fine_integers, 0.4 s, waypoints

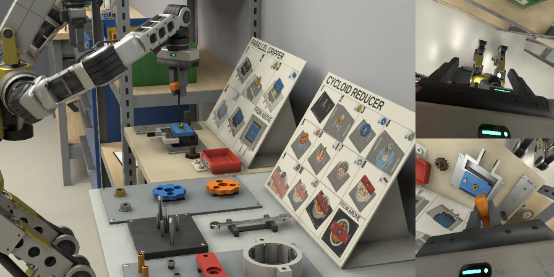R 446 -307 143, 0 0 -100, -58 81 0, 17. L 255 114 224, 0 0 -100, 0 -100 0, 110. Base. Camera -194 -2085 584, 36 89 -29, 92 -38 -1
44611,-30709,14292,-9582,29912,-55,1731,25482,11374,22372,31414,5,1,11000,0,0,0

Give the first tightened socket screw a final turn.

44477,-30581,14260,-20711,23598,-46,39,25492,11371,22367,31415,6,-2,11000,-19,6,-1
